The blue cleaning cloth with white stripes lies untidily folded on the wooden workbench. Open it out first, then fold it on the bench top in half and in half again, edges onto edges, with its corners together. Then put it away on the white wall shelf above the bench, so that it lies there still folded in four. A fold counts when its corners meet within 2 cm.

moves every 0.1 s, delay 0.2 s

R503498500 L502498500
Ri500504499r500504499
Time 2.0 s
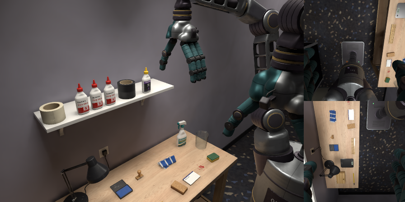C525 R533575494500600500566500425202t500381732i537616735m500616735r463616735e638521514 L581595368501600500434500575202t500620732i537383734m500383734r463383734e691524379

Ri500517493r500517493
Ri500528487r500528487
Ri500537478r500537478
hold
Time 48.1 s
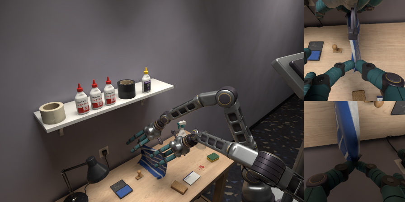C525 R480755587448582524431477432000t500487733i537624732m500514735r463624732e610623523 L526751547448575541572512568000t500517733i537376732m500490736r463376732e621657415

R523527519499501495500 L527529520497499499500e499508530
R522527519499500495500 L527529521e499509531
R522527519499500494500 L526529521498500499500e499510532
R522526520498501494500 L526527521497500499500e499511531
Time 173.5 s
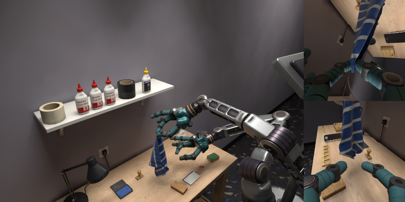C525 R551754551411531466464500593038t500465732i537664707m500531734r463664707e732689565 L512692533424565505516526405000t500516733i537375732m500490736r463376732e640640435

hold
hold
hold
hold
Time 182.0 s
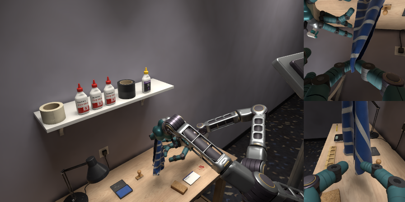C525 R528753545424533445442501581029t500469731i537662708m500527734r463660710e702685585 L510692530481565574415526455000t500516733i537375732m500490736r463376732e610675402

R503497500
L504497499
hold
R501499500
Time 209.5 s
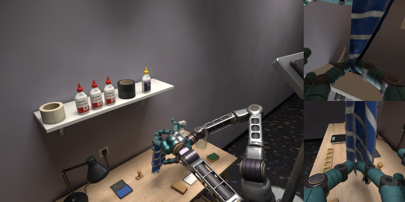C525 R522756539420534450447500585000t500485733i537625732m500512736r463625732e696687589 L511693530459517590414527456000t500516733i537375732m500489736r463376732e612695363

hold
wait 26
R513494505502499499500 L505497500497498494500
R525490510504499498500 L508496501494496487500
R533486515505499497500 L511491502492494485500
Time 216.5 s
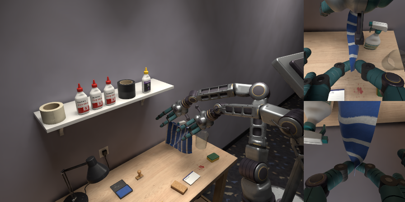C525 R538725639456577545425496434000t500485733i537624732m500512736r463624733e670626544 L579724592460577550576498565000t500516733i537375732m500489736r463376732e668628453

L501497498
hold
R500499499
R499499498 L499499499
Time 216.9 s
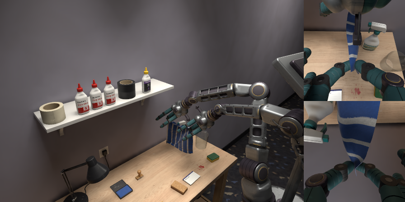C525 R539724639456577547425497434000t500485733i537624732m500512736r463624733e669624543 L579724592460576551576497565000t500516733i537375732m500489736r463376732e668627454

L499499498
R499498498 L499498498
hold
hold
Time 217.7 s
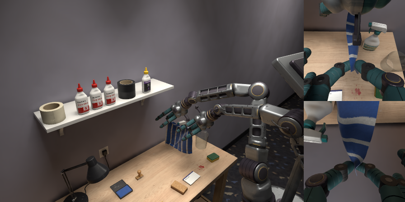C525 R538725639456577547425497434000t500485733i537624732m500512736r463624733e668624543 L578724592460576551576497565000t500515733i537375732m500489736r463376732e668628454

hold
hold
hold
R501498499
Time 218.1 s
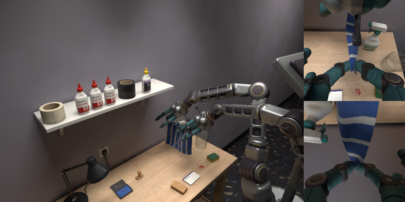C525 R538725639456577547425497434000t500485733i537624732m500512736r463624733e668624543 L578724592460576551576497565000t500516733i537375732m500489736r463376732e668628454

hold
hold
hold
hold
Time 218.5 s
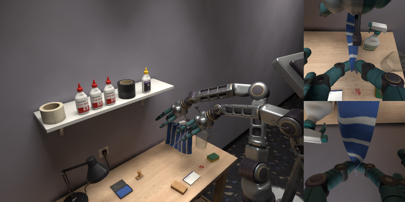C525 R538725639456577547425497434000t500485733i537624732m500512736r463624733e668624543 L578724592460576551576497565000t500516733i537375732m500489736r463376732e668628454

hold
hold
hold
hold
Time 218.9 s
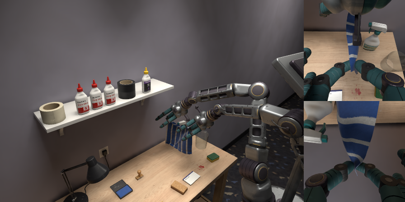C525 R538725639456577547425497434000t500485733i537624732m500512736r463624733e668624543 L578724592460576551576497565000t500515733i537375732m500489736r463376732e668628454

hold
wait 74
R496510495 L497512495500499501500
R491522492499500499500 L493525490
R486528489498499499500 L488531487500499502500
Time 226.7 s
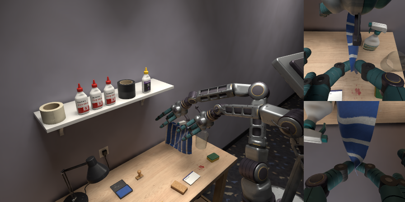C525 R538725639456577547425497434000t500485733i537624732m500512736r463624733e668624543 L578724592460576551576497565000t500515733i537375732m500489736r463376732e668628454

R484525487498499499500 L484527485
R484521483497499500500 L485522483500500502500
R481518480497500500500e476503505 L482519480500499502500
R479515478496499499500e474503506 L478517478499499502500
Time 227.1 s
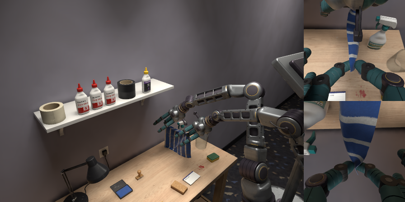C525 R532736635457579544426496433000t500485733i537624732m500512736r463624733e659624543 L574736588458576550576499565000t500515733i537375732m500489736r463376732e667629455

R475514477496499499500e472503505 L475516477499499502500
R474514477496499499500 L474516476499499502500
R474516476496499499500 L475517476499498502500
R476517476496499499500 L475517477498498502500
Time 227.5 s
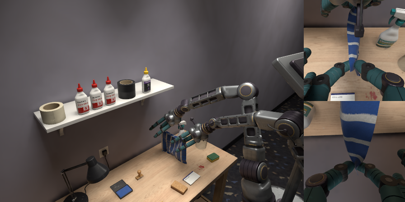C525 R523744627457581540426493433000t500485733i537624732m500512736r463624733e649624544 L565744579455574550575501566000t500515733i537375732m500489736r463376732e663630454

R477517477496499499500 L477518478
R479517479496499499500 L478519479498499501500
R481517481496499499500 L480518481498499501500
R482518482496499499500e488519525 L482518483498499501500
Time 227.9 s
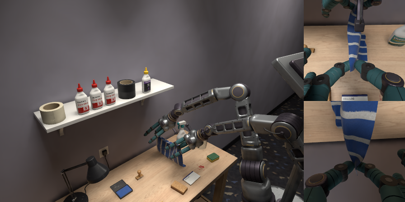C525 R512752618459584534426491433000t500485733i537624732m500512736r463624733e638625545 L554752570453574548574504567000t500515733i537375732m500489736r463376732e658633452

R481521482496499499500e491527536 L481521482497498501500
R480525482496499498500e489532540 L480525481497498501500
R478527480496499498500e483531534 L479527482497499501500
R477528480495499498500e477530528 L479529480496499500500
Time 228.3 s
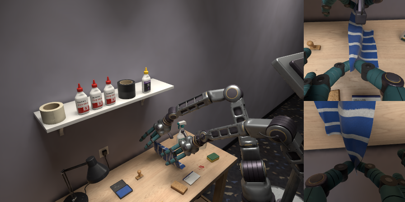C525 R503760610461587529426489433000t500485733i537624732m500512736r463624733e632632553 L545761562451575545573507568000t500515733i537375732m500489736r463376732e652636452

R478528479495499497500e474530524 L479528480496499500500
R479527481496499497500e473532522 L479527481496498500500
R480526481496499496500 L480527482496498500500
R481525482496500496500 L481525483496499500500
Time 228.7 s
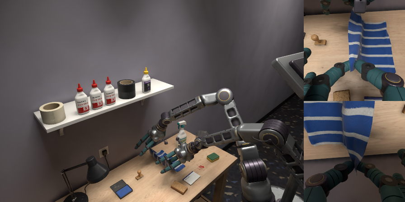C525 R493773602465591523426489433000t500485733i537624732m500512736r463624733e623643564 L535773554451577540573511568000t500515733i537375732m500489736r463376732e645643454

R482524484497500497500 L482523484497499500500e478521500
R483522485497500498500 L484522484497499499500e479521500
R484520486498499498500 L485520486497499499500e483520503
R487518487498499498500 L487519488497499500500e485519504
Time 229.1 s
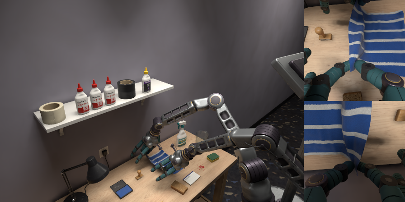C525 R485785594472594518426490434000t500485733i537624732m500512736r463624733e611656570 L527785546451580535572514568000t500516733i537375732m500489736r463376732e637650454

R488516488498500498500 L489516489498499500500e487517504
R490513491498500498500 L491514490498499500500e489516504
R491510492498500499500 L491510492
R493509493499500499500 L494510493499499500500
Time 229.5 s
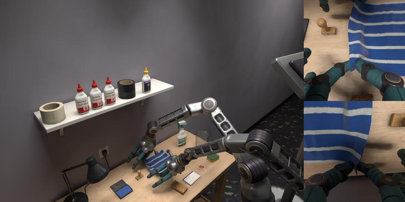C525 R478794589476596514426491434000t500485733i537624732m500512736r463624733e602665573 L520794541452582532571515568000t500516733i537375732m500489736r463376732e631657453

R495508495499500499500 L495507494499499500500
R496505495 L496504496499500500500
R499501498 L499502498
hold
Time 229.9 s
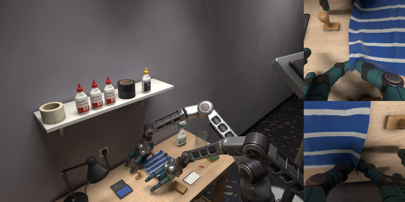C525 R475799586479597512425492434000t500485733i537624732m500512736r463624733e597671574 L517799538452583530571516569000t500516733i537375732m500489736r463376732e628660453

hold
hold
R501498500500500500500
hold
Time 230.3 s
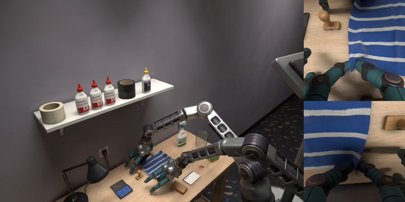C525 R474800585479597512425492434000t500485733i537624732m500512736r463624733e596672574 L516800537453583530571516568000t500516733i537375732m500489736r463376732e627661453

L502498500
L503497500
hold
hold
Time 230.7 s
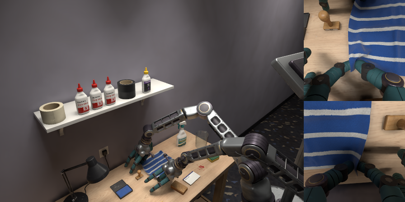C525 R474800585479597512425492434000t500485733i537624732m500512736r463624733e596672574 L516800537453583529571516568000t500516733i537375732m500489736r463376732e627661453

hold
hold
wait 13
R507487504499500499500 L506488504
R512477509499500498500 L512478509500500499500
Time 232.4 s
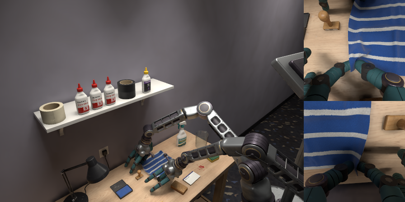C525 R474800585479597512425492434000t500485733i537624732m500512736r463624733e596672574 L516800537453583529571516568000t500516733i537375732m500489736r463376732e628661453

R517470513499500498500 L517470513501501498500
R519472515498500497500 L518471514
R520473518498500497500 L520474516501500498500
R522475521498500497500 L523475520
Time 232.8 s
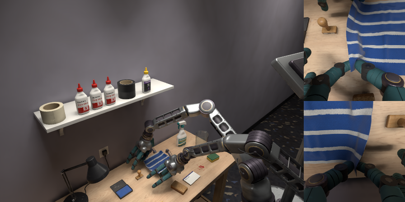C525 R479791589481598511425493434000t500485733i537624732m500512736r463624733e600668574 L521791541454583531572515568000t500516733i537375732m500489736r463376732e630657452

R524479521499501497500 L524479519500501498500
R525483520499501497500 L524483519501501498500
R524487519 L522488518501501498500
R522490518500500498500 L521491517500501498500
